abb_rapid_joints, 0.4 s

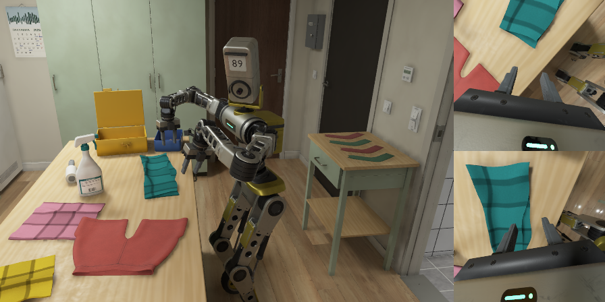R joints 112 75 -102 127 -80 94 -50, 332 -291 123, 0 0 -100, -98 -20 0, 51. L joints 92 53 -77 139 86 -85 8, 336 120 142, 29 -23 -93, -95 -22 -24, 48. Torso joints 423. Base. Camera 666 1366 746, -34 -86 -37, -93 36 1
T_ROB_R: MoveAbsJ [111.7,75.1,-101.9,127.3,-80.1,93.9,-49.5], vmax, fine, tool0;
T_ROB_R: g_MoveTo 50.5;
T_ROB_L: MoveAbsJ [91.9,53.4,-76.5,139.3,86.2,-84.5,7.7], vmax, fine, tool0;
T_ROB_L: g_MoveTo 47.7;
Set_torso [423.5];
Set_base [0.0,0.0,0.0];

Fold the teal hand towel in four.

T_ROB_R: MoveAbsJ [112.6,73.5,-103.0,127.2,-79.8,93.1,-49.9], vmax, fine, tool0;
T_ROB_L: MoveAbsJ [92.1,53.8,-76.4,138.9,87.0,-85.0,7.7], vmax, fine, tool0;
